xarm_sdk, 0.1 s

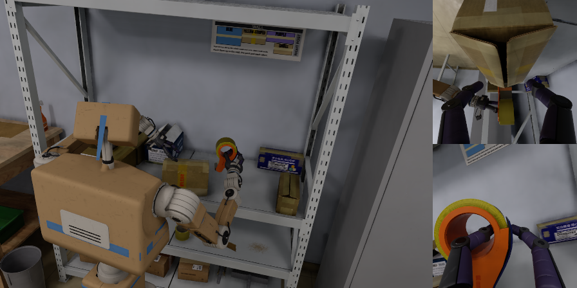R 665 -274 248, 94 26 22, 32 -89 -33, 20, tips 0 -22 145, 0 14 147. L 566 12 206, 26 -67 -70, 93 36 0, 79, tips 0 48 146, 0 -47 146. Base. Camera -735 -634 976, 86 28 -43, 35 -93 7
right.set_servo_cartesian([665.2, -273.8, 248.0, -56.9, -66.6, -105.2])
right.set_gripper_position(134)
right.move_thumb(0.0, -22.2, 145.2)
right.move_index(0.0, 14.4, 146.5)
left.set_servo_cartesian([565.9, 12.4, 206.3, -179.8, 45.9, 111.1])
left.set_gripper_position(531)
left.move_thumb(0.0, 48.2, 146.3)
left.move_index(0.0, -47.3, 146.5)
base.move(0.0, 0.0, 0.0)

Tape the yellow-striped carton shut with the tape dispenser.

right.set_servo_cartesian([667.6, -272.6, 221.9, -61.0, -64.0, -102.5])
right.set_gripper_position(36)
right.move_thumb(0.0, 5.7, 132.3)
right.move_index(0.0, -23.8, 123.4)
left.set_servo_cartesian([576.8, -12.9, 192.0, -179.8, 46.0, 111.5])
left.set_gripper_position(535)
left.move_thumb(0.0, 48.5, 146.2)
left.move_index(0.0, -47.9, 146.5)
base.move(0.0, 0.2, 0.0)
